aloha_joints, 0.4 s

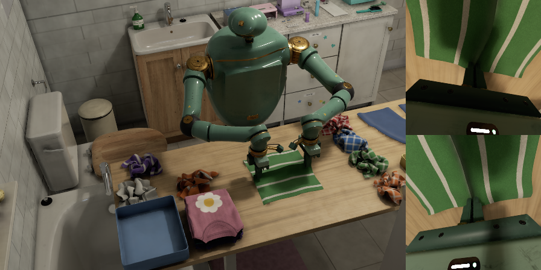R joints 82 25 -73 86 111 -118 7, 555 -122 31, 0 0 -100, 100 1 0, 3. L joints 84 22 -77 84 111 -116 8, 555 95 30, 0 0 -100, -100 0 0, 3. Torso joints 236. Base. Camera 1736 -585 1243, -77 16 -62, 26 96 -7
[1.471, 0.375, -1.340, 1.462, 1.935, -2.017, 0.140, 0.02, 1.433, 0.441, -1.282, 1.507, 1.933, -2.060, 0.119, 0.02, 0.236, 0.000, 0.000, 0.000]

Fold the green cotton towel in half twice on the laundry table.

[1.573, 0.395, -1.345, 1.511, 2.049, -2.079, 0.212, 0.04, 1.545, 0.452, -1.298, 1.544, 2.058, -2.126, 0.196, 0.04, 0.236, 0.000, 0.000, 0.000]
